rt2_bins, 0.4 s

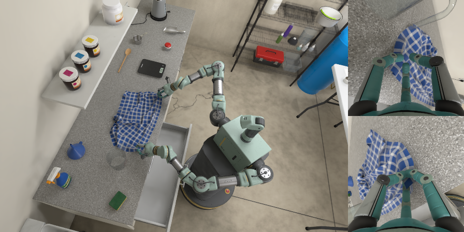R 212 -679 967, 50 -41 -76, -59 49 -65, 0, tips 0 -6 146, 7 0 147, -8 5 146. L 559 -358 965, 48 -67 -57, 37 -43 82, 15, tips 0 17 145, 11 -8 145, -14 -8 145. Camera 765 154 2348, -34 -38 -86, -84 53 10

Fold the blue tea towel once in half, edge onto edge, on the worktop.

0 128 128 128 128 128 128 185 128 128 128 128 128 128 128 128 128 128 130 130 131 126 128 153 128 134 128 130 128 128 127 127 128
